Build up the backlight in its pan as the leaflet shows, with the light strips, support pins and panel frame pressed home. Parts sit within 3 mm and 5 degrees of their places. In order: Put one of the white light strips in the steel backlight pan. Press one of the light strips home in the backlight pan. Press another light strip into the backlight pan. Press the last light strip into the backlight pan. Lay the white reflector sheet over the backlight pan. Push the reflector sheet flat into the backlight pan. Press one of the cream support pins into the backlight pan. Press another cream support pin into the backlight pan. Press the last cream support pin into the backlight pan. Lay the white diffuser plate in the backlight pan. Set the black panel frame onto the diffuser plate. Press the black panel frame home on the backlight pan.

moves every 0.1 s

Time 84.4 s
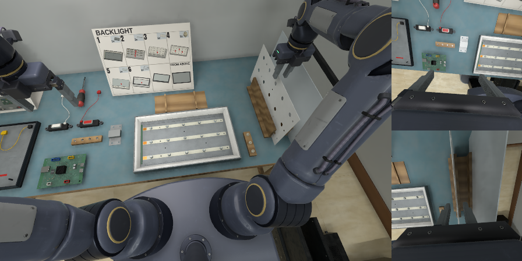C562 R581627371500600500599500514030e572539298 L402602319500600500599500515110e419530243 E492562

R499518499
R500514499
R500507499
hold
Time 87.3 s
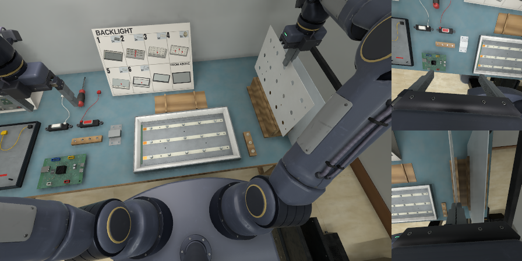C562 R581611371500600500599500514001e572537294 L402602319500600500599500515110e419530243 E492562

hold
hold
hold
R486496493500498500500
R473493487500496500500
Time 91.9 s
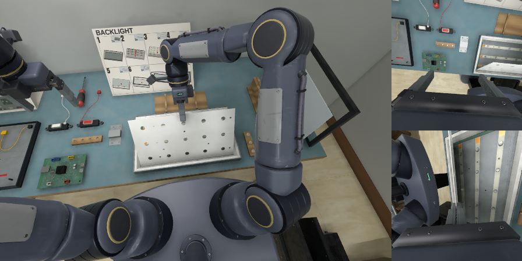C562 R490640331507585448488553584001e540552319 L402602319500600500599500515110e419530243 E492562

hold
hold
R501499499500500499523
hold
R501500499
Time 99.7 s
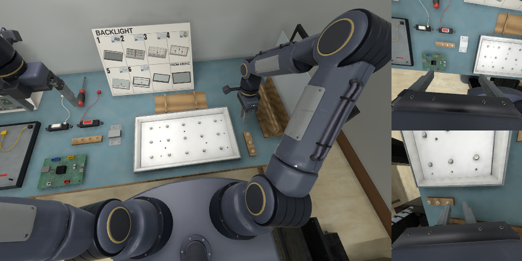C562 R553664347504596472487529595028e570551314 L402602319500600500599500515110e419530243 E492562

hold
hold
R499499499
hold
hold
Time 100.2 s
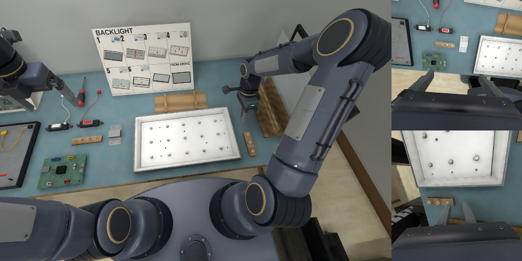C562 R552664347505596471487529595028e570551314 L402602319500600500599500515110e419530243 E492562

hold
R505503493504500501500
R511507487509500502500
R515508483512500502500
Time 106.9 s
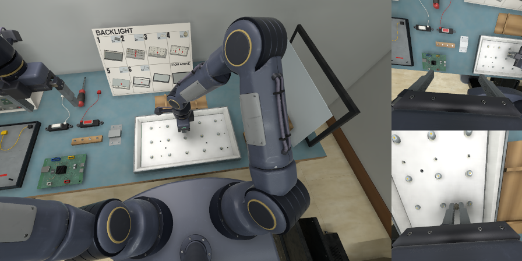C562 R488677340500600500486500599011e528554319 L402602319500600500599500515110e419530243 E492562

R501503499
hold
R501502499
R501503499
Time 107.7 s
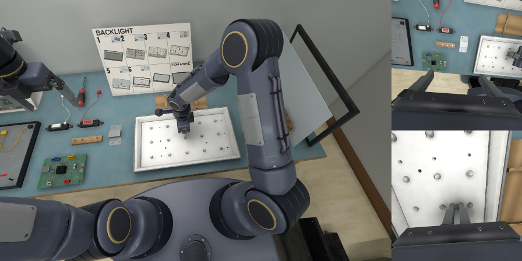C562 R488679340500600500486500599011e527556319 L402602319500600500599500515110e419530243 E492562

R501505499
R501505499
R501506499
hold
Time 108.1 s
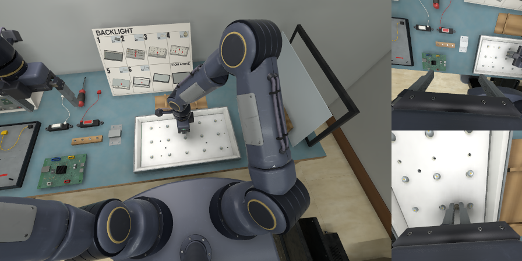C562 R488679341500600500486500599011e527556320 L402602319500600500599500515110e419530243 E492562

hold
R501504499
R501503499
R501501499
R501500499500500500514
R501500499500500500508
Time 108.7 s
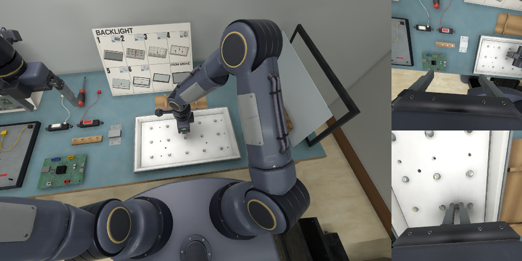C562 R488679340500600500486500599011e527556319 L402602319500600500599500515110e419530243 E492562

hold
hold
hold
hold
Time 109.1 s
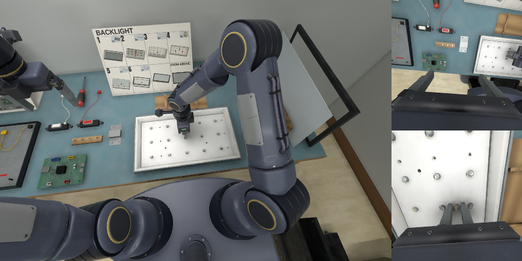C562 R488679340500600500486500599019e527556320 L402602319500600500599500515110e419530243 E492562

hold
hold
R501499499500500500497
R501499499500500500496
hold
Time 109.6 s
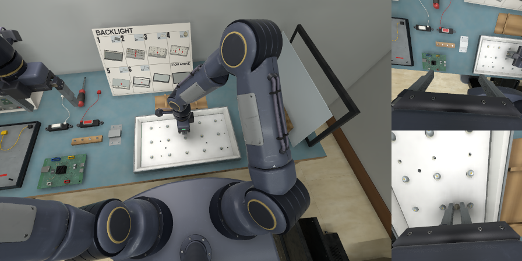C562 R488679340500600500486501599015e527556319 L402602319500600500599500515110e419530243 E492562

R500499500500500501497
hold
hold
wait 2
R501499499
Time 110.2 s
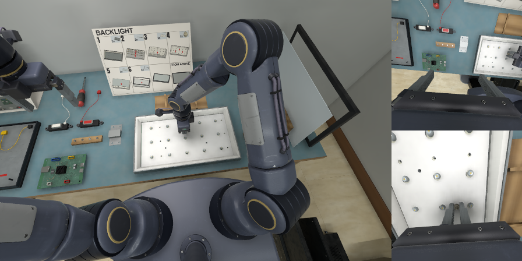C562 R488679340500600499486500599013e528556320 L402602319500600500599500515110e419530243 E492562

R501498499
hold
R501497499
R501496499
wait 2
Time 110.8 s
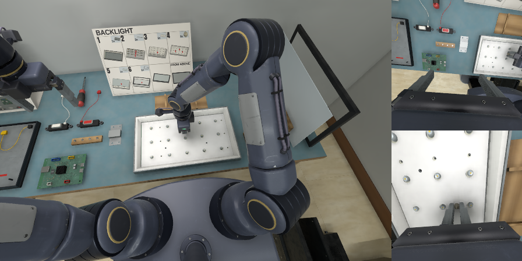C562 R488678340500600500486500599013e528555319 L402602319500600500599500515110e419530243 E492562

hold
R500498499500500500513
hold
hold
hold
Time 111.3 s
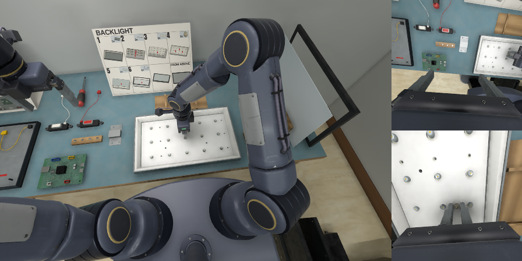C562 R488678340500600499486500599024e528555319 L402602319500600500599500515110e419530243 E492562

hold
hold
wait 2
R501487499
R504476499
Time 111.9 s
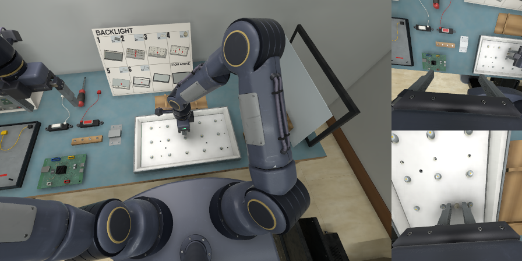C562 R488677340500600499486501599026e529554319 L402602319500600500599500515110e419530243 E492562

R515472497
R530479493
R541487491
R546495490
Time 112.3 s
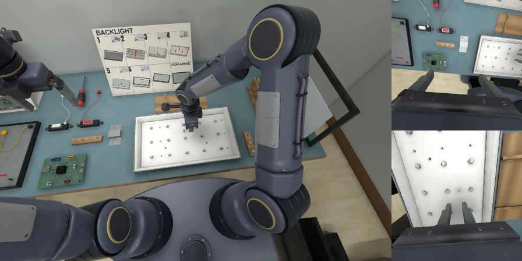C562 R496668339500600500486500599026e539547313 L402602319500600500599500515110e419530243 E492562

R546499490
R547499490
R547500490
R547500489
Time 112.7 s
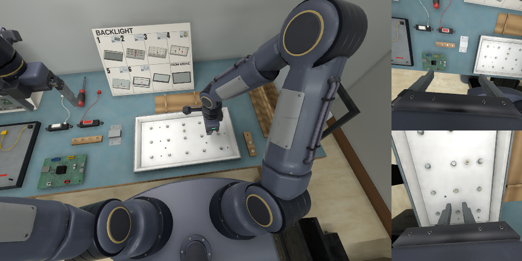C562 R515667335500600500486500599026e551543309 L402602319500600500599500515110e419530243 E492562

R546500490
R547499490
R547499490
R547499490
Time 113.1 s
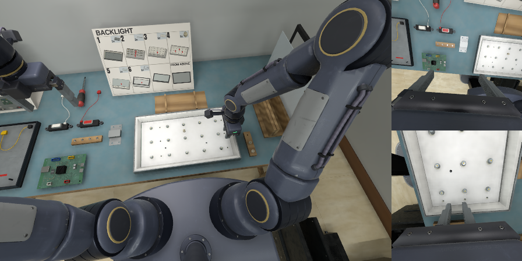C562 R536667331499600500486500599026e563540304 L402602319500600500599500515110e419530243 E492562

R546499490
R547499489
R541504490
R535509492
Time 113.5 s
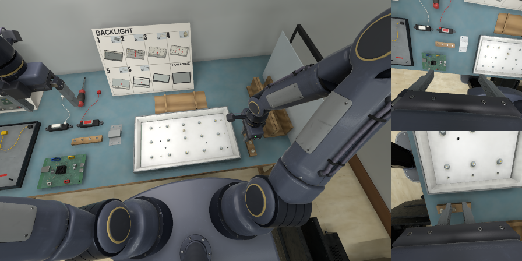C562 R554668327499600500486500599026e573539297 L402602319500600500599500515110e419530243 E492562

R525512494
R513513496
R504516498
R501517498
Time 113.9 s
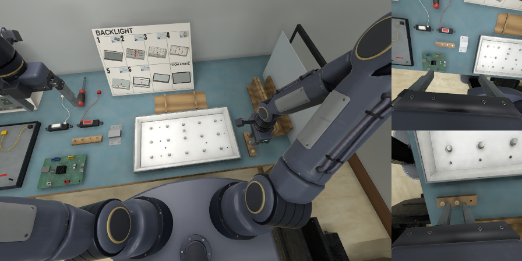C562 R561674325500600499486501599026e575542301 L402602319500600500599500515110e419530243 E492562

R500514499
R500509499
R500505500
hold
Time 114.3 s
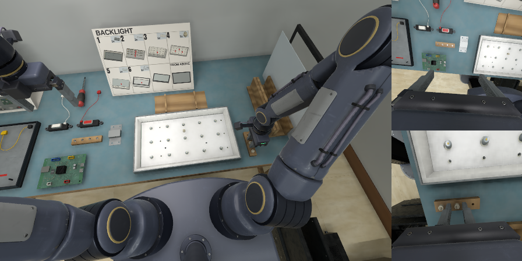C562 R561678325500600499486501599026e574545306 L402602319500600500599500515110e419530243 E492562

hold
R500499499501500500492
hold
R500499499500500500500
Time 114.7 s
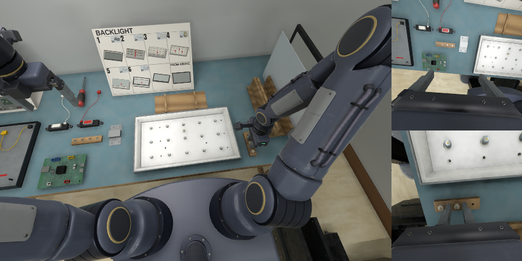C562 R561678325500600500486500599022e573545306 L402602319500600500599500515110e419530243 E492562

R500499499500500500492
R500500499500500500492
R500500499500500500494
hold
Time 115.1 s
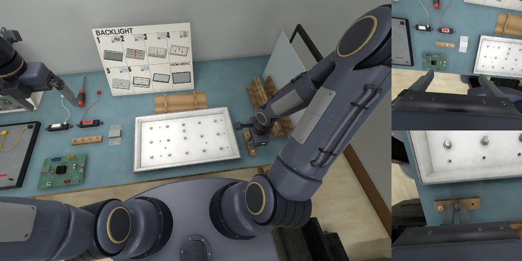C562 R561678325500600500486500599011e573545306 L402602319500600500599500515110e419530243 E492562

hold
R500500499500500500496
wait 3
R500497499
R500493499
R501491499
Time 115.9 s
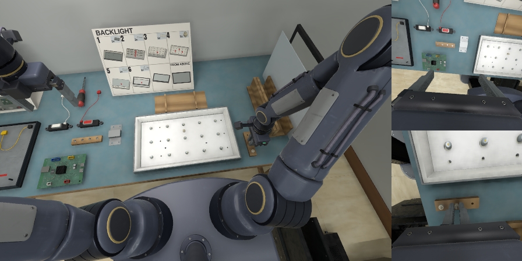C562 R561677325500600500486500599011e574544304 L402602319500600500599500515110e419530243 E492562

R500489500
R498484500
R494478499
R483478497
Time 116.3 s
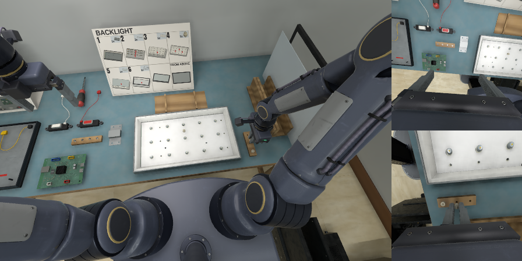C562 R559670325500600500486500599011e575540298 L402602319500600500599500515110e419530243 E492562

R469483497
R457491497
R451498497
R448501496
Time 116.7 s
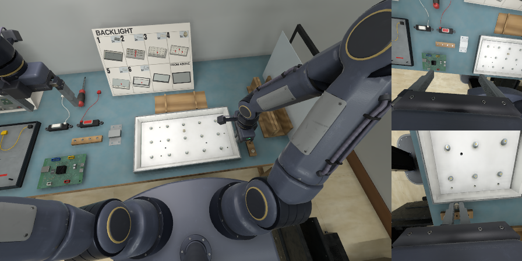C562 R541667324500600500486500599011e568538298 L402602319500600500599500515110e419530243 E492562

R447500496
R448500496e463501512
R448500497
R448500498
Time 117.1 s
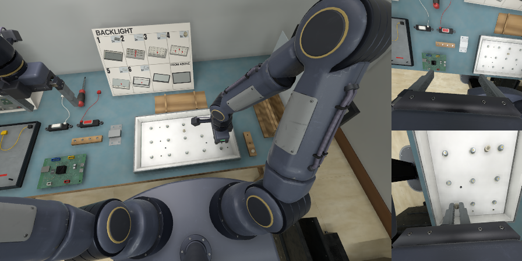C562 R522667323500600500486500599011e553539304 L402602319500600500599500515110e419530243 E492562

R448499497
R447500495
R448500495
R448500496
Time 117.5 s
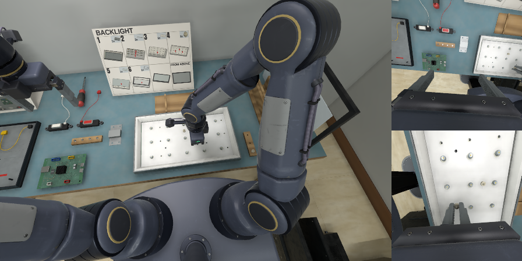C562 R498667322500600500486500599011e538541306 L402602319500600500599500515110e419530243 E492562

R447500496
R448500496
R450501497
R457506498
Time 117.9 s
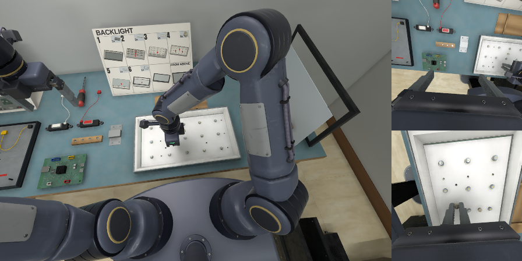C562 R477667321500600500486500599011e524545307 L402602319500600500599500515110e419530243 E492562

R464512497
R476517497
R488518499
R497513500
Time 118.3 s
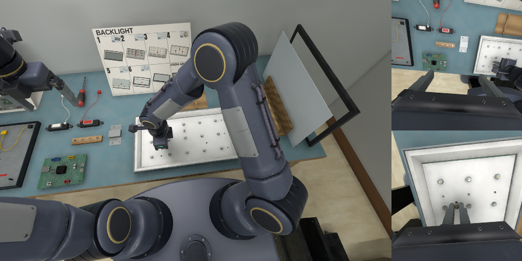C562 R468674320500600500486500599011e514552309 L402602319500600500599500515110e419530243 E492562

hold
hold
R501499499
hold
R501501499
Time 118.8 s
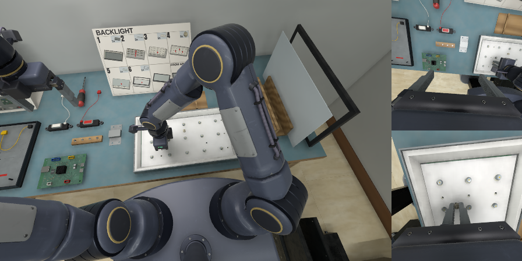C562 R468675320500600500486500599011e513553309 L402602319500600500599500515110e419530243 E492562

R501503498
R501504498
R501503499
R501503499
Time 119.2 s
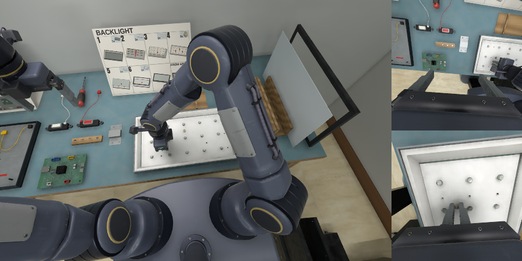C562 R468676320500600500486500599011e512553310 L402602319500600500599500515110e419530243 E492562

R501503499
R501503499
R501504499
R501504499
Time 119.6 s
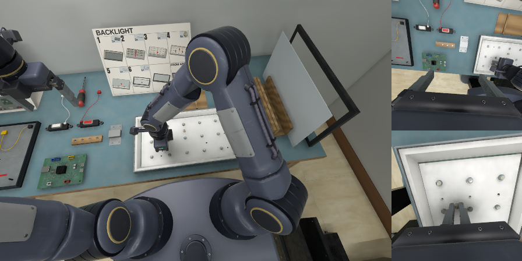C562 R468678320500600500486500599011e511554310 L402602319500600500599500515110e419530243 E492562

R501504499
R502505499
R502506499
R501505499
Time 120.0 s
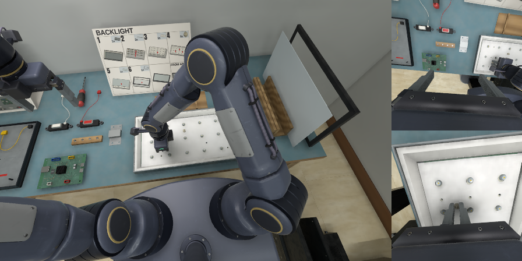C562 R468679320500600500486500599011e511555310 L402602319500600500599500515110e419530243 E492562

R501506499
R501507498
R501508498
hold
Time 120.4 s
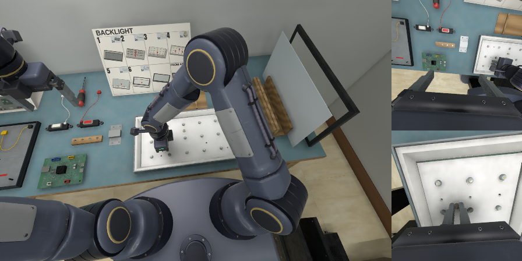C562 R468679320500600500486500599011e510555310 L402602319500600500599500515110e419530244 E492562

hold
R501506498
R501504498
R501502498
R501501498500500500515
R501501498500500500508
hold
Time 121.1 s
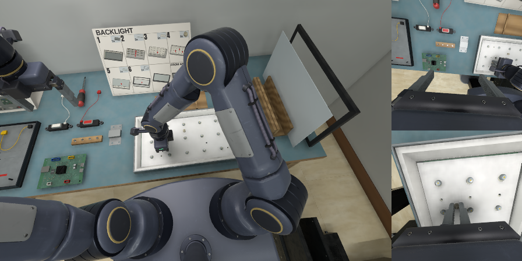C562 R468679320500600500486500599015e510555310 L402602319500600500599500515110e419530243 E492562

hold
R501499500
hold
hold
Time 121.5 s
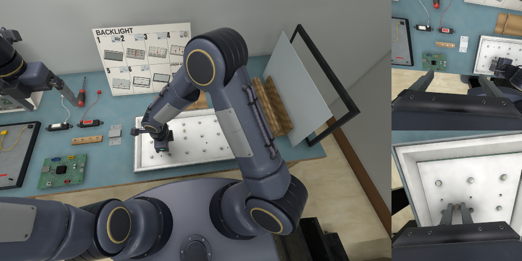C562 R468679320500600500486500599019e510555310 L402602319500600500599500515110e419530243 E492562

hold
R501499499500500500497
hold
R501499499500500500497
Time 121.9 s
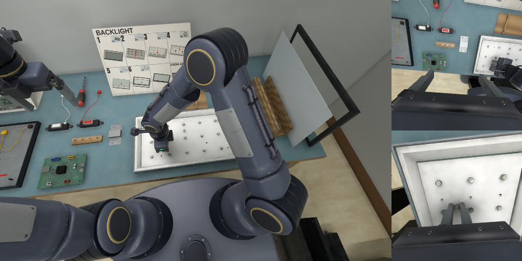C562 R468679320500600500486500599013e510555310 L402602319500600500599500515110e419530243 E492562

hold
R501500499500500500497
hold
hold
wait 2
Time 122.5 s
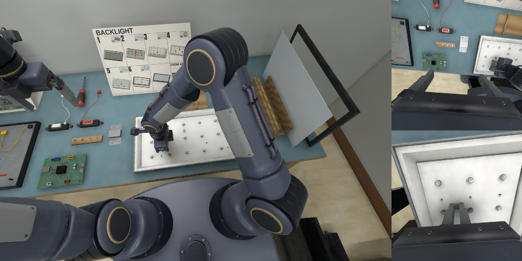C562 R468679320500600500486500599012e510555310 L402602319500600500599500515110e419530243 E492562

R501500498500500500496
R501500498500500500509
hold
hold
hold
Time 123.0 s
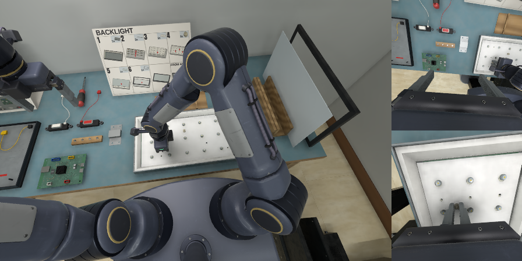C562 R468679320500600500486500599012e510555310 L402602319500600500599500515110e419530243 E492562

hold
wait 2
R501499499499500500509
hold
R501498498
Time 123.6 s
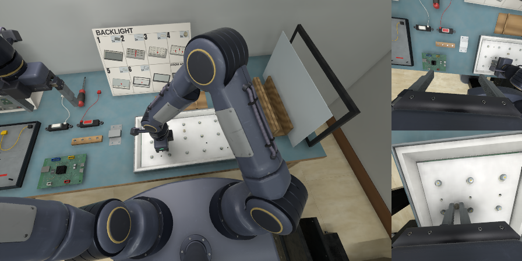C562 R468679320500600500486501599012e511555310 L402602319500600500599500515110e419530243 E492562

R501497498
R501496498
R501496499500500500509
hold
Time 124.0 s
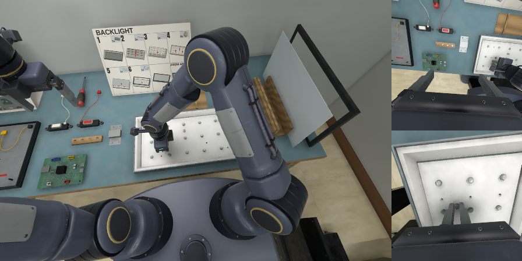C562 R469678320500600500486500599013e511554310 L402602319500600500599500515110e419530243 E492562

R501497499500500500509
hold
hold
R501498499500500500515
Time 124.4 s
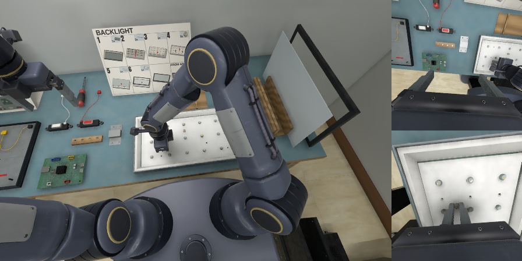C562 R469678320500600500486500599013e511554310 L402602319500600500599500515110e419530243 E492562

R501498499500500500513
hold
hold
hold
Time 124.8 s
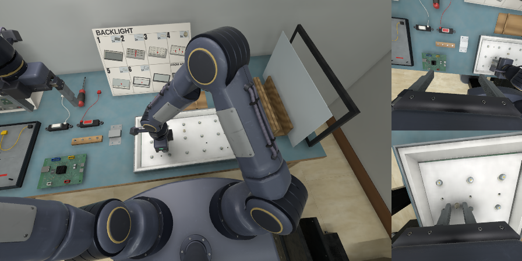C562 R468678320501600500486500599028e511554310 L402602319500600500599500515110e419530243 E492562

hold
hold
hold
R501488499
R503476499
